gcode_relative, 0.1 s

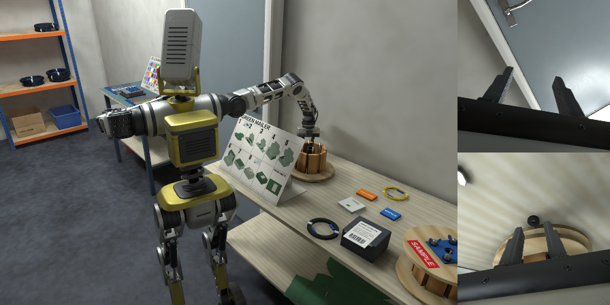R 124 -687 843, -21 12 -97, -49 -87 0, 32. L 406 -205 1170, 50 -87 0, 71 41 57, 62. Base. Camera -1095 320 1620, 81 -37 -46, -42 -91 -2

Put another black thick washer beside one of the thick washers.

T1 G91 G1 X0.0 Y0.1 Z-3.0
